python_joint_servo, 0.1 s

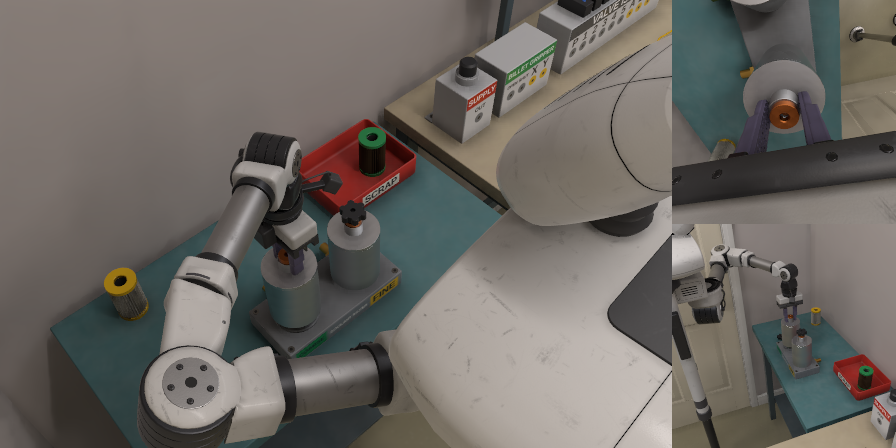R joints -69 106 84 130 74 84 -146, 601 15 199, 0 0 -100, -100 8 0, 32. Torso joints 669. Base. Camera 63 400 1091, 46 -42 -78, -71 -70 -4
arm.servo_j([-1.210, 1.843, 1.472, 2.267, 1.299, 1.471, -2.547])
arm.gripper.move(0.032)
torso.move(0.669)
base.move(0.000, 0.000, 0.000)

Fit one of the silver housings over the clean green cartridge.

arm.servo_j([-1.211, 1.840, 1.479, 2.272, 1.306, 1.467, -2.549])
arm.gripper.move(0.000)
